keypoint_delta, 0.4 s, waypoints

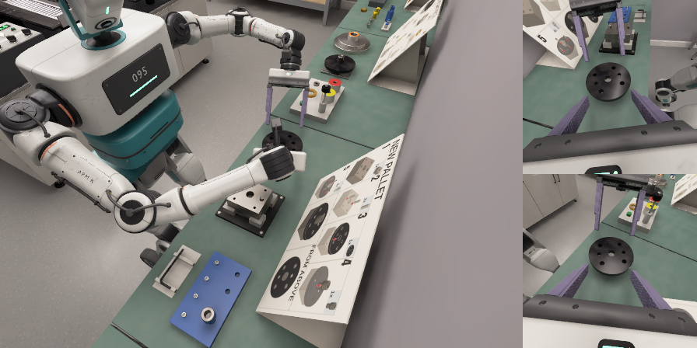R 50 627 556, 9 71 70, 99 1 -13, 100. L 69 627 704, -10 71 -69, -99 0 14, 100. Base. Camera 695, -1 79 61, 100 1 0

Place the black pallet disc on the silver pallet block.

R501532509501501501501501500 L498532491501499497501500499
